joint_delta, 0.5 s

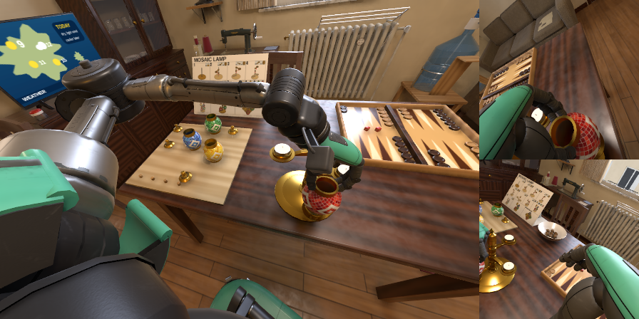R joints 82 64 -39 96 112 -80 -3, 512 -229 346, -10 37 -92, 73 66 19, 96, tips 15 -12 123, 21 106 124, 4 106 125, -13 107 122, -28 104 102. L joints 111 55 -95 132 82 -54 27, 406 37 173, -2 -2 -100, -59 81 0, 41, tips 15 -16 124, 24 -71 126, 6 -72 125, -10 -43 56, -22 -42 51. Torso joints 190. Base. Head 35 37. Camera 153 50 477, 52 46 -72, 57 -81 -11

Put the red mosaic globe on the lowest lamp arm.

Rt500500500 L477502485502464516505485t502475495i498513497m500511496r500501500l500500500 B500500500
